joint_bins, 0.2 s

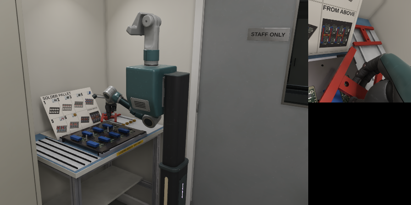R joints 24 15 -12 98 -12 -98 53, 579 -251 100, 0 0 -100, 67 -74 0, 21, tips 15 27 124, 24 63 125, 6 63 125, -10 42 56, -22 41 51. Torso joints 808. Base. Camera -653 1017 669, 54 -80 -26, -83 -56 2

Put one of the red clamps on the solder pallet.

120 125 116 147 133 129 114 16 128 128 128 128 128 128 128 128 128 128 128 128 128 128 128 128 128 128 128
